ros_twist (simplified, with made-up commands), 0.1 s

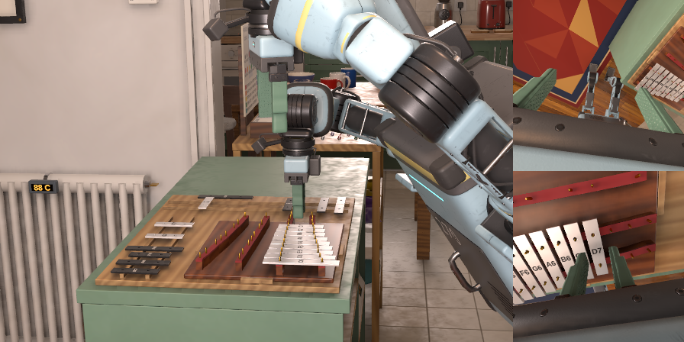R 343 -299 80, 0 -1 -100, -29 -96 1, 30. L 471 146 366, 0 0 -100, 0 -100 0, 110. Base. Camera 679 1368 600, -14 -96 -25, -99 16 -3

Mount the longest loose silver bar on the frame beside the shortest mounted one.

right_twist: {linear: {x: 0.094, y: -0.166, z: 0.033}, angular: {x: -0.01, y: 0.00, z: 0.89}}
right_gripper: {position: 0.030}
left_twist: {linear: {x: 0.000, y: 0.000, z: 0.000}, angular: {x: 0.00, y: 0.00, z: 0.00}}
left_gripper: {position: 0.110}
cmd_vel: {linear: {x: 0.000, y: 0.000}, angular: {z: 0.00}}
